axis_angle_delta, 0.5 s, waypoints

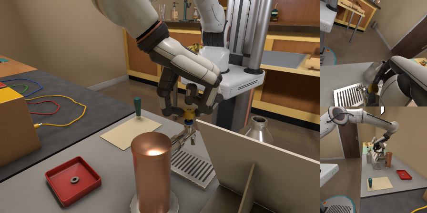R 583 353 178, 0 0 -100, -82 57 0, 13, tips 24 42 154, 25 88 157, 9 64 89, -15 61 80, -31 59 72. Base. Camera 888 642 415, -54 -71 -45, -79 61 -2

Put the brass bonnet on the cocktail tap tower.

position: 0.0 0.0 -0.3; rotation: 0.73 -0.67 -0.10 0.1; gripper: 0.0; thumb: 0.1 1.1 -0.3; index: 0.2 -1.0 -0.4; middle: 0.0 0.0 0.0; ring: 0.0 0.0 0.0; little: 0.1 0.0 0.0
base: 0.0 0.0 0.0
